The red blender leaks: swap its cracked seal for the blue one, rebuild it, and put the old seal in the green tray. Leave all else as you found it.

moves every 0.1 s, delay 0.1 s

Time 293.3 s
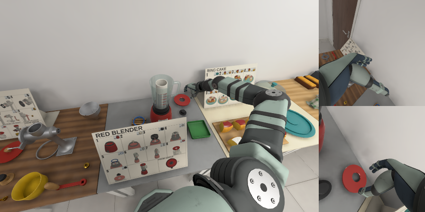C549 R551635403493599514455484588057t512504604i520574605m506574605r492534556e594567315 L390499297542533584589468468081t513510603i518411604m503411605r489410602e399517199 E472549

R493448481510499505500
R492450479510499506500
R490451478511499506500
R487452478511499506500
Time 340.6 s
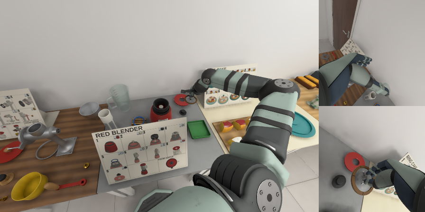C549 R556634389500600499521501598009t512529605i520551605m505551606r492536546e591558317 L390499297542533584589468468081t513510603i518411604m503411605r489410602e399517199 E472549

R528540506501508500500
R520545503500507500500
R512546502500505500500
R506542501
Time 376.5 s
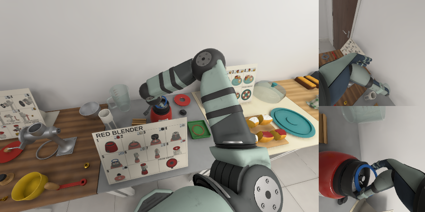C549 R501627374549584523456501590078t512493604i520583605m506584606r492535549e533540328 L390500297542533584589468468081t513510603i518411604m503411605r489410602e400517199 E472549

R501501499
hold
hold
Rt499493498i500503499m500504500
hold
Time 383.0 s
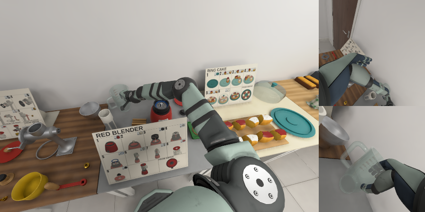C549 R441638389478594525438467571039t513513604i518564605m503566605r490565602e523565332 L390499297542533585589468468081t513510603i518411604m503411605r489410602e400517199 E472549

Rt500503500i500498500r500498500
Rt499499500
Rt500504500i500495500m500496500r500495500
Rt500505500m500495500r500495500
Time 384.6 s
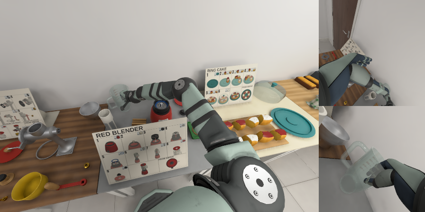C549 R441638389478594525438467571004t513532605i518550605m503546606r489551603e523565332 L390499297542533585589468468081t513510603i518411604m503411605r489410602e400517199 E472549

Rt503526487i499484493m501493495r500495498
Rt504530484i499485493m501491495r501494498
Rt504528485i499486494
R502498499501500501500r501494498
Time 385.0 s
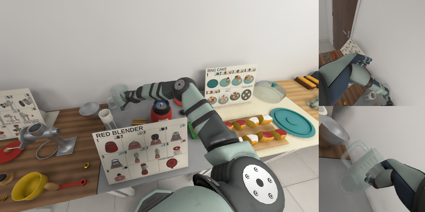C549 R441638389478594525437467571000t514534604i520546604m504545605r490549602e523565332 L390499297542533585589468468081t513510603i518411604m503411605r489410602e400517198 E472549

Rt503528485
R501496499
R501491500
R501483499
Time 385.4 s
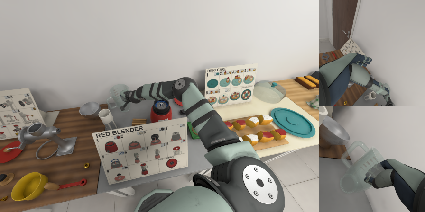C549 R441638389478594525437467571000t514533604i520546604m504544605r490549602e523565331 L390499297542533584589468468081t513510603i518411604m503411605r489410602e400517198 E472549

R501475499
R501471499
R502472498
R502479498
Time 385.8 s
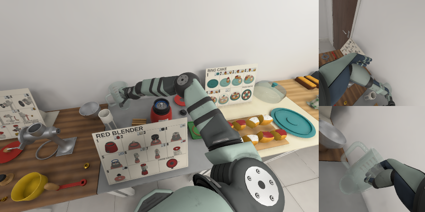C549 R441630389478595524437467571000t514533604i520545604m504544604r490548602e524560331 L390499296542533584589468468081t513510603i518411604m503411605r489410602e400517198 E472549

R501488499502500502500
hold
hold
hold
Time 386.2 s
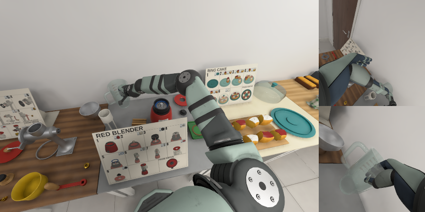C549 R441627389478594525437467571000t514533604i520545604m504544604r490548602e525557331 L390499297542533584589468468081t513510603i518411604m503411605r489410602e400517198 E472549

hold
hold
Rt503529484m500494497r500495498
hold
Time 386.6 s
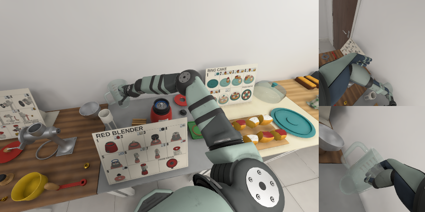C549 R441627389478594525437467571000t514533604i520545604m504544605r490548602e525557331 L390499297542533584589468468081t513510603i518411604m503411605r489410602e400517198 E472549

R502495499
hold
hold
hold
R504484497
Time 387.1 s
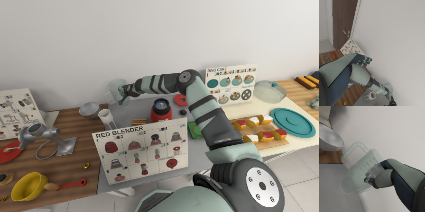C549 R441626389478594525437467571000t514533604i520545604m504544605r489548602e525557331 L390499297542533584589468468081t513510603i518411604m503411605r489410602e400517198 E472549

R508471496501501502500
R516460493501502502500e519479500
R525457489500503501500e526476499
R533458486500503501500
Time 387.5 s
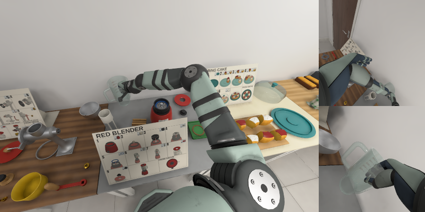C549 R446615387478594525439467572000t514533604i520545604m504544605r489548602e534548330 L390500296542533584589468468081t513510603i518411604m503411605r489410602e401517198 E472549

R538462485500503501500r501494497
R541467484500503500500
R542469483500504500500
R543472482499504500500
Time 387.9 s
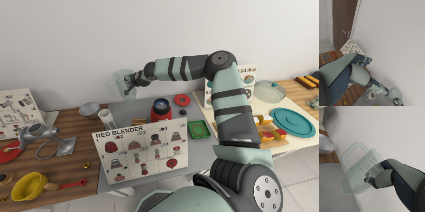C549 R461601381480595525442468575000t514533604i520545604m504544605r490548602e550538327 L390499297542533584589468468081t513510603i518411604m503411605r489410602e400517198 E472549

R544475482499504500500
R546477481499503500500
R547479481500503500500e541498486
R548482481500504500500e541503485
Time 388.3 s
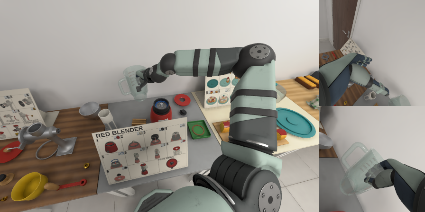C549 R479591374482595523446470579000t514533604i520545604m504544605r490548602e568534321 L390499297542533584589468468081t513510603i518411604m503411605r489410602e400517198 E472549

R548484481499504500500e540506483
R548488480499504500500e539510481
R545493481500504500500e536514482
R536501485500504500500e527515487
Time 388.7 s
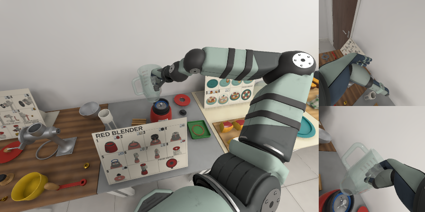C549 R497587367483596523450472582000t514533604i520545604m504544605r490548602e581536315 L390499297542533584589468468081t513510603i518411604m503411605r489410602e400517198 E472549

R524506489500503500500e516513493
R512505494500502500500t503530483r500496498e505508498
Re500503500
hold
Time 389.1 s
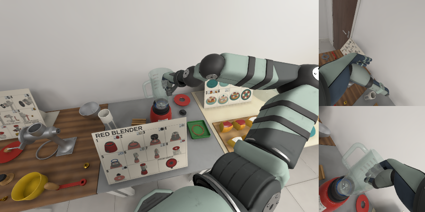C549 R507589363485597522454474585000t514533604i520545604m504544605r490547601e590541311 L390499297542534584589468468081t513510603i518411604m503411605r489410602e399517199 E472549

hold
hold
hold
hold
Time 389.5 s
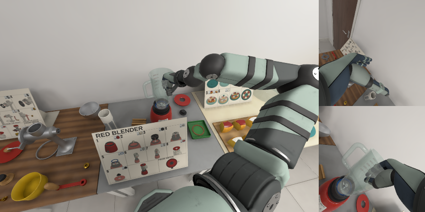C549 R508589363486597521454474585000t514533604i520545604m504544605r490548601e590541311 L390499297542533584589468468081t513510603i518411604m503411605r489410602e400517198 E472549

hold
hold
hold
hold
R500496497
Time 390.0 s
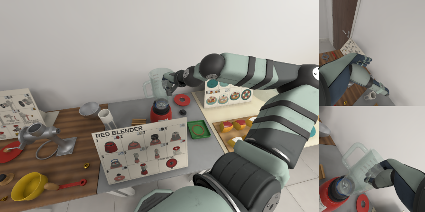C549 R508589363486597521454474585000t514533604i520545604m504544605r490548601e590541311 L390499297542533584589468468081t513510603i518411604m503411605r489410602e400517198 E472549

hold
hold
hold
R499503497
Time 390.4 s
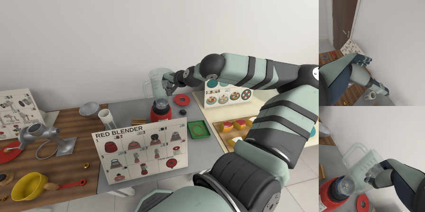C549 R507589363485597521454474585000t514533604i520545604m504544605r490548601e590541311 L390499297542533584589468468081t513510603i518411604m503411605r489410602e400517199 E472549

R498509496i497486493
R498511497501500502500
R499508498
R499505500
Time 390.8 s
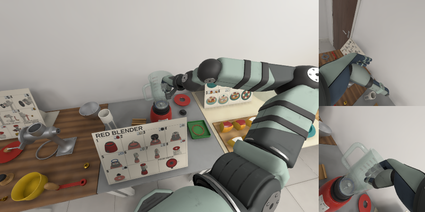C549 R507594363484596521454474585000t514533604i521545604m504544605r490548602e590543312 L390499297542533584589468468081t513510603i518411604m503411605r489410602e400517199 E472549

R499503501
R498503502503500501500
R499504501
R500502498504500502500i496485492r501495498
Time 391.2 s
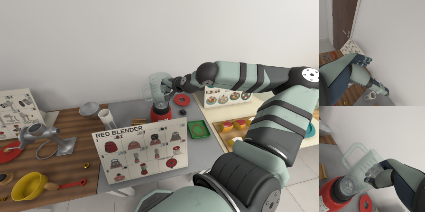C549 R506597364484596523454472584000t514533604i521545604m504544605r490548601e589544313 L390499297542533584589468468081t513510603i518411604m503411605r489410602e399517199 E472549

R502503495505500503500
R503503494505500503500
R504503494504500503500i500488494r501496498
R504503494504500502500
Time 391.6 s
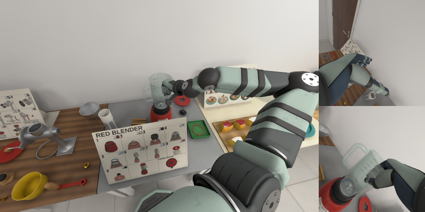C549 R506598363481594528455466583000t514533604i517545604m504544605r490547601e592548312 L390499297542533585589468468081t513510603i518411604m503411605r489410602e399517199 E472549

R504502493504500502500
Ri498486494r500498499
R501500496
Rt502529484i497485493
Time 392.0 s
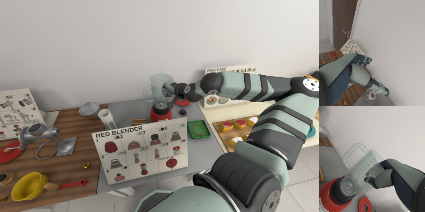C549 R508599361479593530456464582000t515533604i521546604m504544605r491548601e595550311 L390500297542534584589468468081t513510603i518411604m503411605r489410602e400517199 E472549

R501500496
hold
Ri502488495r500497499
R502502497501500500500t502523489i502491496m500495497
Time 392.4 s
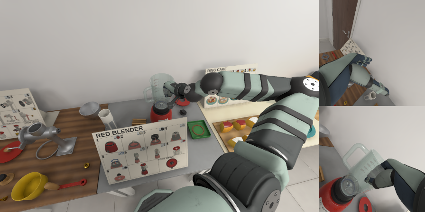C549 R507599361480593530456464582000t513534604i515546604m504544605r491548601e595550311 L390499297542533584589468468081t513510603i518411604m503411605r489410602e400517199 E472549

Rt500508497i500497499m500498499r500499500
R502502497t500499500i499500500m500501500r500501500
Ri499500500
Rt500499500i499500500m500501500r500501500
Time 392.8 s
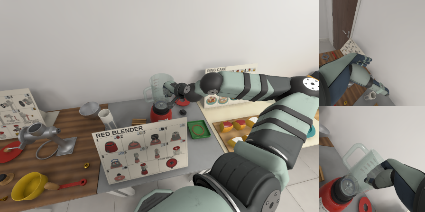C549 R507599361480593530456464582003t513531604i515548605m504546605r490549602e595550311 L390499297542533584589468468081t513510603i518411604m503411605r489410602e400517199 E472549

Ri499500500r500501500
Rt500498500i499502500m500503500r500503500
Rt500493500i500507500m500508500r500507500
Rt499488500i501513500m500510500r500510500
Rt499487500i501517499m500512500r500511501
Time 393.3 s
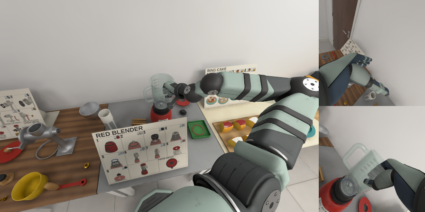C549 R507599361480593530456463582017t513525604i514555605m503553605r490556602e595550311 L390499297542533585589468468081t513510603i518411604m503411605r489410602e400517199 E472549

Rt500488500i504520499m500511500r499512501
Ri504517499m500509500
Rt500496500i503504500r499504500
Ri501495501r500500499
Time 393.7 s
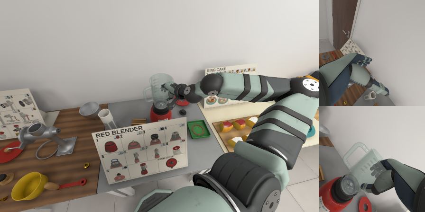C549 R507599361480593530456463582043t513514604i518575604m503564605r490567603e595551311 L390499297542533584589468468081t513510603i518411604m503411605r489410602e399517199 E472549

R500498499i500491501
R501491499r500499500
R501482499
R500476498i500498500
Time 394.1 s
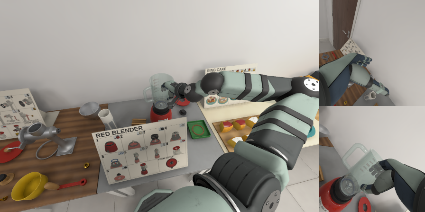C549 R508597361480593530456464582040t513513604i518567605m503566605r490566602e595550311 L390499297542533584589468468081t513510603i518411604m503411605r489410602e399517199 E472549

R500473498
R500472499
R500473499
R501477499
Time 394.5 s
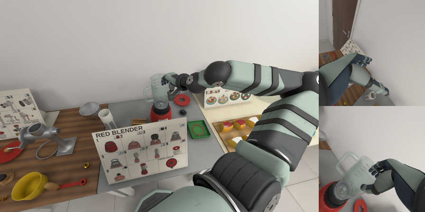C549 R508585361480593530456464582040t513513604i518565605m503566605r489566602e594544309 L390499297542533585589468468081t513510603i518411604m503411605r489410602e400517199 E472549

R501480499
R501488499
hold
R500499499
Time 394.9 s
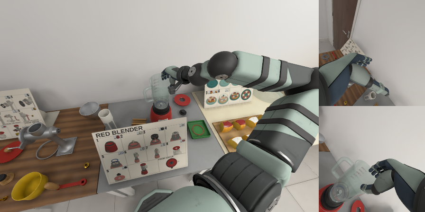C549 R508579361480593530456464582040t513513604i518565605m503566605r489566602e593542308 L390499297542533585589468468081t513510603i518411604m503411605r489410602e399517199 E472549

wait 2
Rt500498501i500504501m500501500r500499500
Rt500490501i501511502m500507501r500488495
Rt500482500i501516501m501516501r501472480
Rt500480498i502519498m502520500r502471464
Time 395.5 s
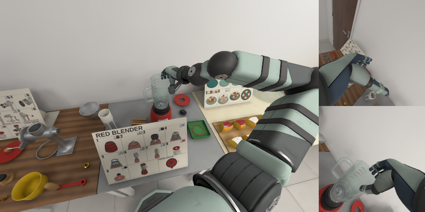C549 R508579361480593530456464582058t512504605i519576607m503573606r490551595e593541308 L390499297542533584589468468081t513510603i518411604m503411605r489410602e399517199 E472549

Rt500485498m502517499r501482462
Rr501495474
Rr501501490
Rr500500496
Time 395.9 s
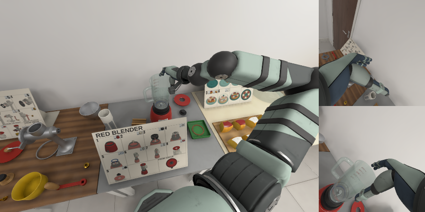C549 R508579361480593530456464582081t512489603i520589604m505590605r492534557e593541308 L390499297542533584589468468081t513510603i518411604m503411605r489410602e399517199 E472549

R500499498499500500500t500502501i500495501m500498500r500500498
R497498496498503499500t500505501i500492501m500495500e490490504
R492495494496506498500t500508501i500490501m500492500e479477505
R484492490494510496500t500510501i500490500m500490500e465462505
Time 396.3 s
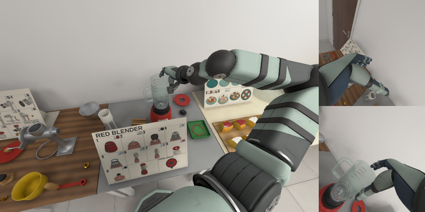C549 R506579360482594528459467585077t512493604i520581605m505585605r492534555e589537309 L390499297542533584589468468081t513510603i518411604m503411605r489410602e399517199 E472549

R479490487493512496500t500510501i500489500m500489500e454455502
R476491486493513495500i500489500m500489500e450457499
R478492486493513496500t500504499i500489500m500489500
R484497489494511497500t500503498i500489500m500489500
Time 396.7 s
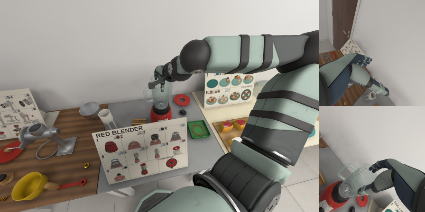C549 R498576356492597521472477593055t512504606i520569605m505573605r492534555e575523310 L390500297542533585589468468081t513510603i518411604m503411605r489410602e400517199 E472549

R491500493496507498500t500506499i500489500m500489500e473484495
R498501497498504499500t500509500i500489500m500489500e485491496
Rt500510500i500489500m500489500
Rt500511500i500494500m500489500
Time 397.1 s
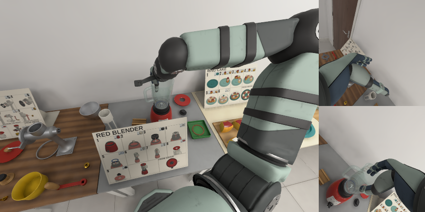C549 R495576353497598517481483597031t512512605i520554606m505557606r492534555e562515307 L390499297542533585589468468081t513510603i518411604m503411605r489410602e400517199 E472549

R501500499t500511500i500494500m500494500
Rt500511500m500494500
Rt500512500
Rt501505499i499496499m500496499
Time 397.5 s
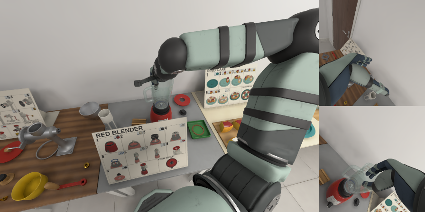C549 R495576353496598517480483597011t512525605i520548606m505549606r492534555e562515307 L390499297542533585589468468081t513510603i518411604m503411605r489410602e400517199 E472549

Rt502517493i498491496m499490495r500500498
R502503499t500502500i500501500m500499500r500499500
R502514500t500504499i500500499m500499500r500499500
R501527500499500500500t501511496i499496498m500497498r500500499
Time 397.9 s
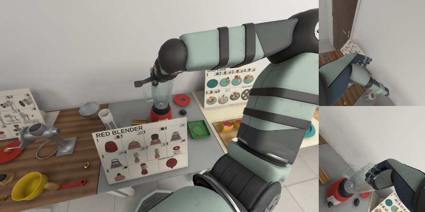C549 R495578353497598517480483596000t513533603i519545604m505545604r492533555e562516308 L390499297542533585589468468081t513510603i518411604m503411605r489410602e400517199 E472549

R499534500t500498501i500502501m500503501r500501501
R495533502
R487523506i501503501r500500501
R479513511
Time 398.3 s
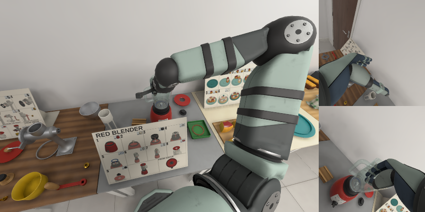C549 R492591354497599516480484597003t513532604i520547605m505547605r492534556e556519313 L390499297542533584589468468081t513510603i518411604m503411605r489410602e400517199 E472549

R476505516
R476501522
R479499529
R483500537e484513512
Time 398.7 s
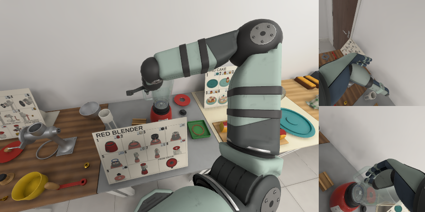C549 R482593364497599516480484597003t513531604i520548605m505546605r492534555e546521317 L390499297542533585589468468081t513510603i518411604m503411605r489410602e400517199 E472549

R491500545m501502501
R501500550m501503501
R514499550
R526499546m500503501
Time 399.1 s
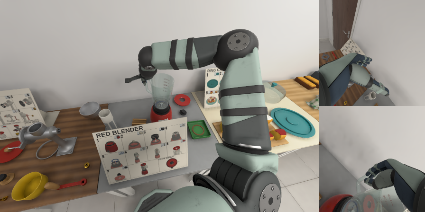C549 R481593384497599516480484597004t513531604i520548605m506547605r492534555e544527321 L390500297542533585589468469081t513510603i518411604m503411605r489410602e400517199 E472549

R538499538
R547499529501500500500
R553499517
R557501503t497497501m500499500e547509495
